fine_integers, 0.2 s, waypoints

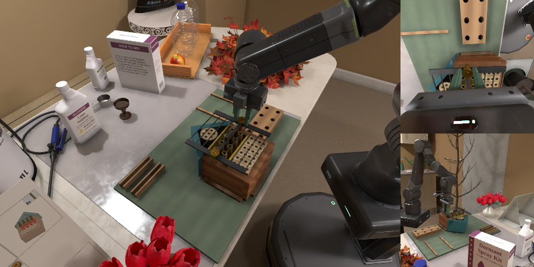R 458 -179 157, 0 0 -100, -81 59 0, 25. Camera 610 354 671, -3 -69 -73, -100 7 -2
45817,-17937,15743,-14196,27994,18,2490

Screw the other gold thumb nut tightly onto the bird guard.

45795,-17964,15800,-7002,30603,15,0
